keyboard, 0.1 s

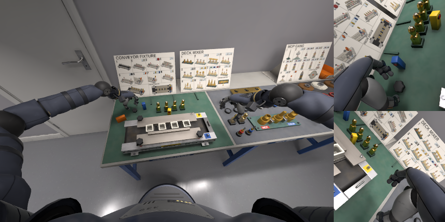R 309 429 349, 0 100 0, -42 0 91, 68, tips 15 5 124, 23 89 125, 7 88 126, -10 40 66, -21 39 60. L -224 530 486, 1 100 -2, -58 -1 -81, 44, tips 15 -17 124, 24 -77 126, 7 -76 125, -10 -40 66, -22 -39 60. Base. Head 0 50. Camera 600, 0 77 64, 100 0 0

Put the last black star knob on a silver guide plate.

R> x1 L> a1 f5 w1 x1
